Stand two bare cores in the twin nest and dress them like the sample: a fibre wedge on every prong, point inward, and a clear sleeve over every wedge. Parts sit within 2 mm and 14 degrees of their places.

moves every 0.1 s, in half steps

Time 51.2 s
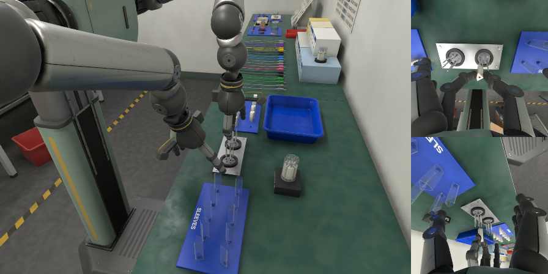C536 R494618390524593528426499567126t500425645i523574647m500574647r477574647e448518309 L518614412500600501470501405008t500515645i523410639m500489646r477410638e520513479

L498500502
L498502500
L498504502
hold
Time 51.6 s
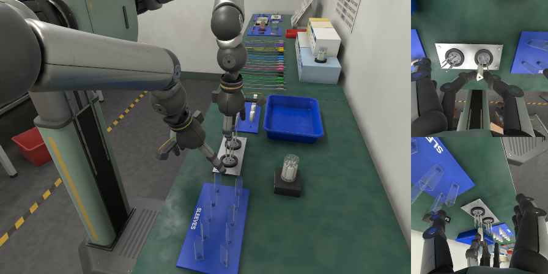C536 R494618390524593528426499567126t500425645i523574647m500574647r477574647e448518309 L518614412500600501470501405008t500515645i523410639m500489646r477410638e520513479

L500502502
L500504502
hold
hold
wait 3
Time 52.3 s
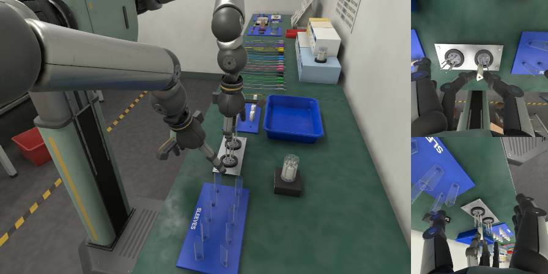C536 R494618390524593528426499567126t500425645i523574647m500574647r477574647e448518309 L518615412500600501470501405008t500515645i523410639m500489646r477410638e520514478

L498502504500498500500
L498508504
L498510502500498500500
L498508500500498500500
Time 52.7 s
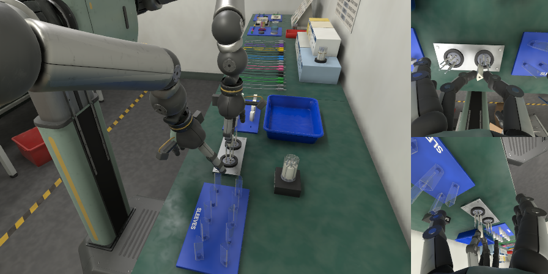C536 R494618390524593528426499567126t500425645i523574647m500574647r477574647e448518309 L518617412500600501472501404008t500515645i523410639m500489646r477410638e520515478

L500508502
L500506504
L500504504
L498504504
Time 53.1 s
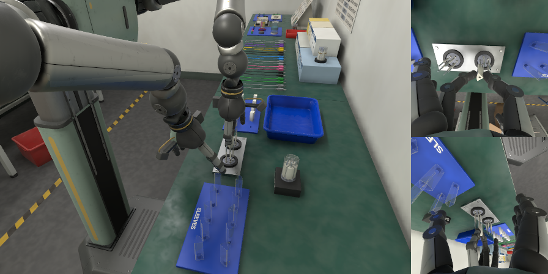C536 R494618390524593528426499567126t500425645i523574647m500574647r477574647e448518309 L518618412500600501472501404008t500515645i523410639m500489646r477410638e520516478

L498506504
L498506504
hold
hold
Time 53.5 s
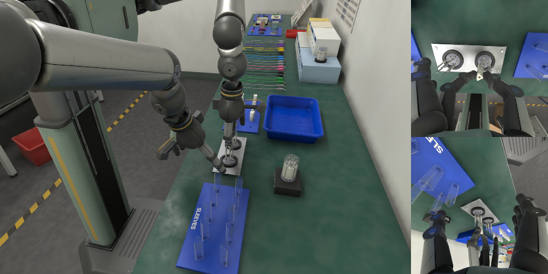C536 R494618390524593528426499567126t500425645i523574647m500574647r477574647e448518309 L518620413500600502472502404008t500515645i523410639m500489646r477410638e520517478

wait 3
Lt500498499m500502499
Lt500499500m500501500
Lt500501500m500499500
Lm500499500
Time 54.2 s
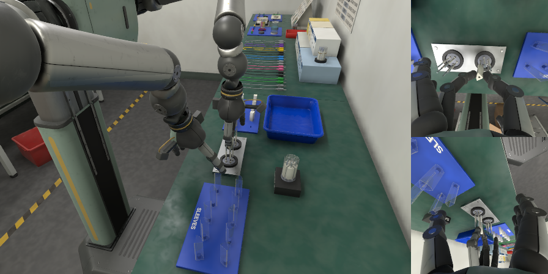C536 R494618390524593528426499567126t500425645i523574647m500574647r477574647e448518309 L518620413500600501472501404009t500515645i523410639m500488647r477410638e520517478

Lt500502500m500499500
Lt500502500m500499500
Lt500505500i500499499m500495500r500499500
Lt500506500i500494496m500493500r500494496
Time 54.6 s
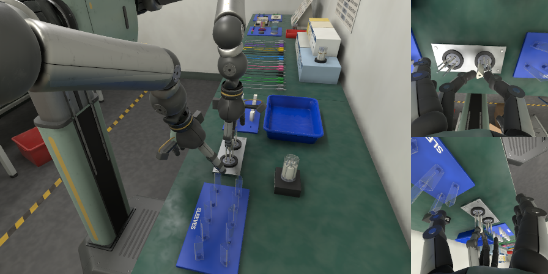C536 R494618390524593528426499567126t500425645i523574647m500574647r477574647e448518309 L518620413500600501472501404013t500517645i523410639m500486647r477410638e520517478

Li500491493r500491494
Li500491493m500496500r500491493
Li500493494r500493495
Lr500497497
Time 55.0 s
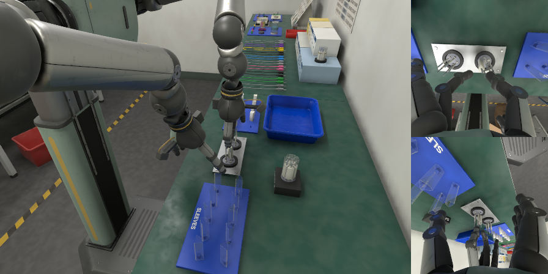C536 R494618390524593528426499567126t500425645i523574647m500574647r477574647e448518309 L518620413500600501472501404024t500522645i523400632m500480647r477400632e520517478

Lr500497497
Li500498499
hold
hold
L500496502
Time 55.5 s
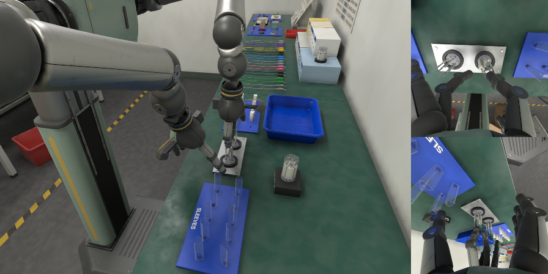C536 R494618390524593528426499567126t500425645i523574647m500574647r477574647e448518309 L518620413500600501472501404025t500522645i523397629m500480647r477398629e520517478

L500492502
L498486502
L496482504
L498478504
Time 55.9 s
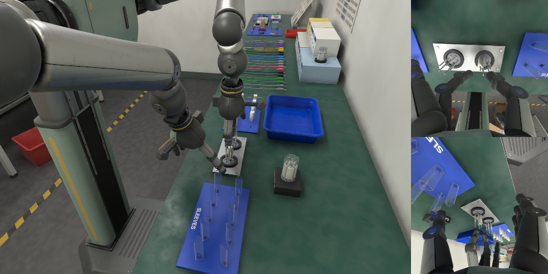C536 R494618390524593528426499567126t500425645i523574647m500574647r477574647e448518309 L518618412500600501472501404025t500522645i523397629m500480647r477398629e520515479

L500478504
L498484502
L498494502
hold
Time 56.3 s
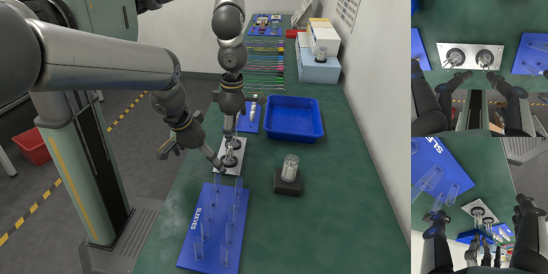C536 R494618390524593528426499567126t500425645i523574647m500574647r477574647e448518309 L518614413500600501472501404025t500522645i523397629m500480647r477398629e520513479

hold
L498498502
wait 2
L504498514500498500500m500499500
L511500530500496500500
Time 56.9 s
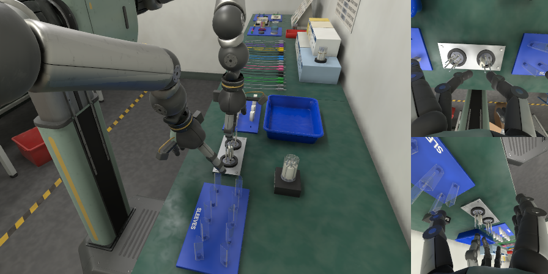C536 R494618390524593528426499567126t500425645i523574647m500574647r477574647e448518309 L519614414500600502473502404025t500522645i523397629m500479647r477398629e520513480

L520500551500494500500
L528498569502490500500
L535498581502486500500
L539500585502484500500
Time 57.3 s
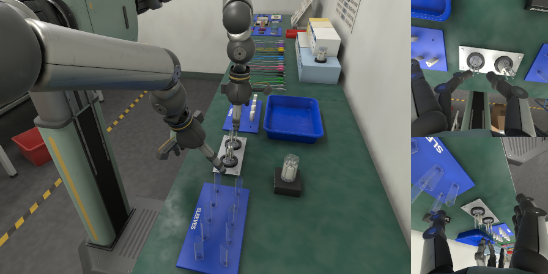C536 R494618390524593528426499567126t500425645i523574647m500574647r477574647e448518309 L526614430500600503481503402025t500522645i523397629m500479647r477398629e522513493

L537500585502484500500e500494566
L535500585504484500500
L535500585504484498500
L535502587504484498500
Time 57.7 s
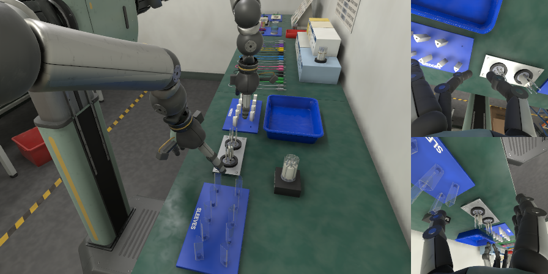C536 R494618390524593528426499567126t500425645i523574647m500574647r477574647e448518308 L534615448500600505493505400025t500522645i523397629m500479647r477398629e522512508

L535502585504484500500
L535504587504484500500
L531512575502488500500
L528520561502490500500
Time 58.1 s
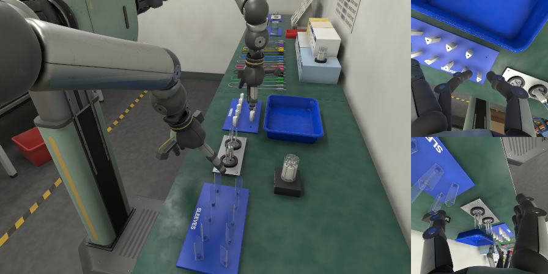C536 R494617390524593528426499567126t500425645i523574647m500574647r477574647e448518308 L541617465499600507504507400026t500522645i523397629m500479647r477398629e519513522

L522528545502494500500
L515532531502496498500
L509528522
L504518514500498500500
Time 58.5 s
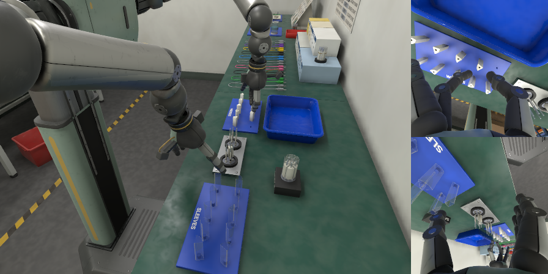C536 R494618390524593528426499567126t500425645i523574647m500574647r477574647e448518308 L545623472499600508507508401026t500522645i523397629m500479647r477398629e519517526

L500508508
hold
hold
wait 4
L498498498
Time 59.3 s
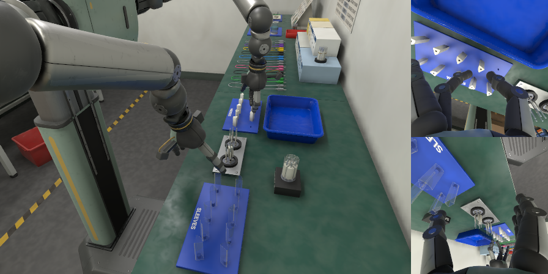C536 R494618390524593528426499567126t500425645i523574647m500574647r477574647e448518309 L545624472499600508507508401026t500522645i523397629m500479647r477398629e519518526

hold
hold
hold
L498510502
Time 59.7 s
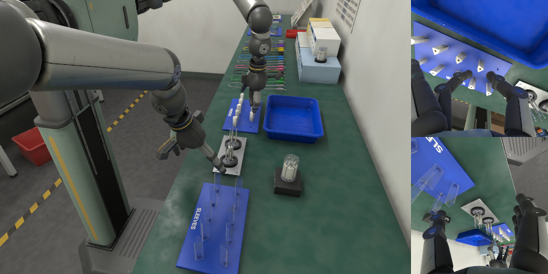C536 R494618390524593528426499567126t500425645i523574647m500574647r477574647e448518309 L545624472499600508507508401026t500522645i523397629m500479647r477398629e519518526

L496522502502498498500
L498526500e507510482
L500522500502500500500
L500518502
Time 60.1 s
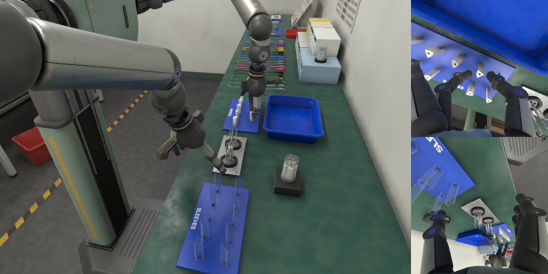C536 R494618390524593528426499567126t500425645i523574647m500574647r477574647e448518309 L545630472499600509508509401026t500522645i523397629m500479647r477398629e520520524

L500516502
L500508502
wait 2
Lt500499500m500502500
Lt500495500m500506500
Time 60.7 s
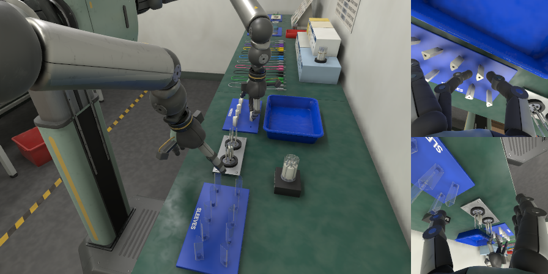C536 R494618390524593528426499567126t500425645i523574647m500574647r477574647e448518309 L545632472499600509508509401025t500522645i523397629m500479647r477398629e520521523

hold
Lt500495500m500506500
Lt500495500m500506500
Lt500495500
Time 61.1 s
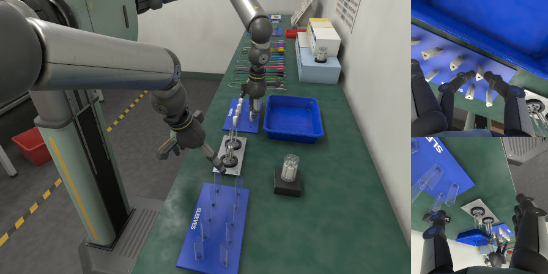C536 R494618390524593528426499567126t500425645i523574647m500574647r477574647e448518309 L545632472499600509508509401013t500517645i523397629m500486647r477398629e520521523

Lt500498500m500504499
Lt500496498i500503503m500508496r500504503
Lt500495497i500506505m500511495r500506505
Li500506505m500509496r500506505
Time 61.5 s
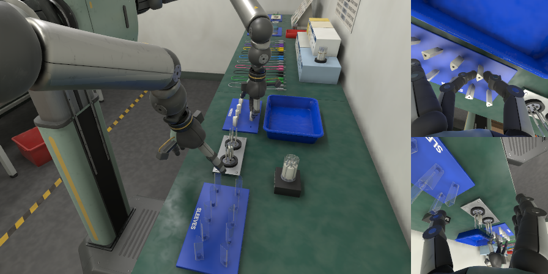C536 R494618390524593528426499567126t500425645i523574647m500574647r477574647e448518309 L545632472499600509508509401009t500515645i523400631m500488646r477401631e520521523

Lt500493498i500506505m500509497r500506505
Li500506505r500506505
Li500506505r500507505
Li500506504r500507504
